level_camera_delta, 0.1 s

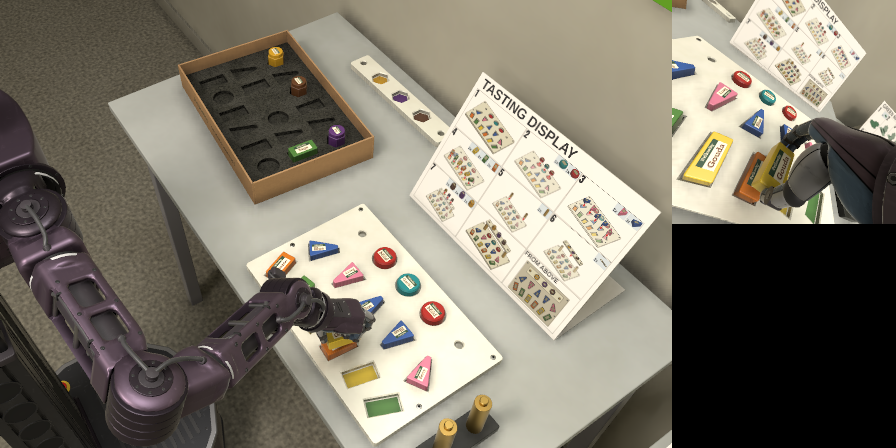R 13 1051 599, 0 100 0, 94 0 35, 53, tips 12 6 105, 20 72 105, 5 72 105, -9 36 47, -19 35 43. Base. Camera 1119, 0 78 62, 100 0 0

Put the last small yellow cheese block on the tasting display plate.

R500500500500500500486t501519498i499491500m499491499r500499501l500500500 B500465500
